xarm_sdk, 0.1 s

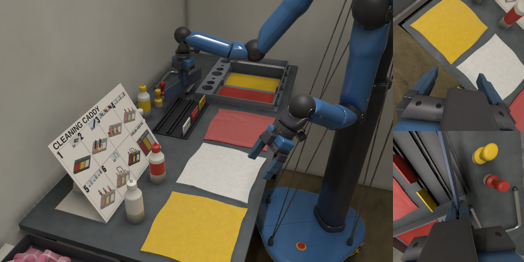R 578 -338 931, 0 0 -100, 75 -67 0, 10. L 417 360 979, 50 7 -86, 14 -99 0, 94. Base. Camera 736 1217 1708, -12 -82 -56, -99 14 0
right.set_servo_cartesian([577.7, -337.7, 930.9, -179.9, -0.3, 48.2])
right.set_gripper_position(89)
left.set_servo_cartesian([417.0, 359.9, 978.5, 180.0, -30.2, 8.3])
left.set_gripper_position(850)
base.move(0.0, 0.0, 0.0)

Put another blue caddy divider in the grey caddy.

right.set_servo_cartesian([554.8, -372.8, 929.6, -179.9, -0.2, 41.7])
right.set_gripper_position(0)
left.set_servo_cartesian([416.8, 359.9, 978.6, 180.0, -30.2, 8.3])
base.move(0.0, -0.2, 0.0)
